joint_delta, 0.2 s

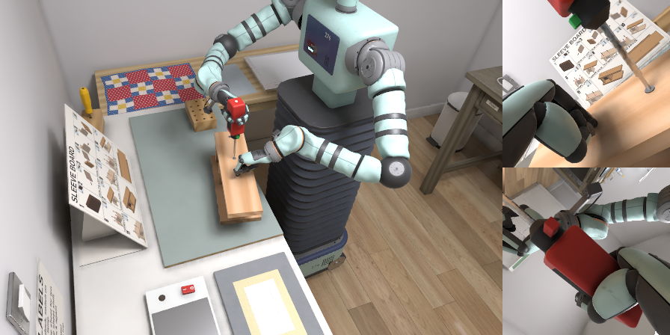R joints 58 20 -52 82 -58 46 9, 447 168 1169, 46 88 -6, -88 47 5, 5, tips 11 34 99, 17 55 102, 4 49 101. L joints 16 56 -36 125 24 -64 82, 447 219 1005, 36 -13 -92, -93 7 -37, 0, tips 18 -37 68, 14 -43 105, 5 -37 62. Torso joints 371. Base. Camera 809 977 1867, -33 -63 -70, -90 42 5

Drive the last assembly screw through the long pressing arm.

R488498499504492475498495t506526484i500481494m500498500 L502494491484500507494500t500500500i501503498m500500500 T499 B500500500
